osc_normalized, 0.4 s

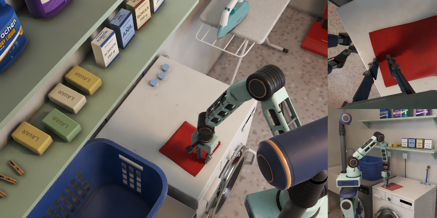R 380 230 880, 1 0 -100, 77 63 0, 28. Camera -382 515 2478, 55 -9 -83, -23 -97 -4

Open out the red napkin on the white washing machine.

[-0.002, 0.008, -0.045, 0.004, -0.005, -0.005, 0.60]
